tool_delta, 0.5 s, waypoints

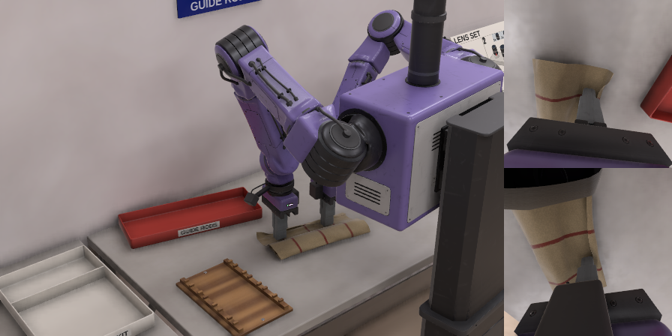R 171 1002 1626, 0 100 0, -46 0 89, 0. L 49 1002 1567, 0 100 1, -47 -1 88, 0. Base. Camera 1815, -1 46 89, 100 2 0

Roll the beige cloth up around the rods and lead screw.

R500505499 L500504498500500500500 B499500500
